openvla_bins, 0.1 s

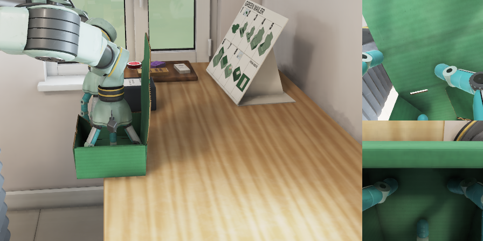R -160 88 1385, 0 94 35, -92 -14 37, 74, tips 0 -45 147, 39 23 147, -39 23 147. L -210 8 1561, 0 94 34, 94 -12 33, 98, tips 0 27 147, 55 -32 147, -69 -40 146. Base. Camera 1355, 0 -94 -34

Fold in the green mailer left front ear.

128 128 128 128 128 128 130 128 128 128 128 128 128 128 128 128 128 127 132 128 126 127 176 128 128 128 128 128 128 128 128 128 128 128 128
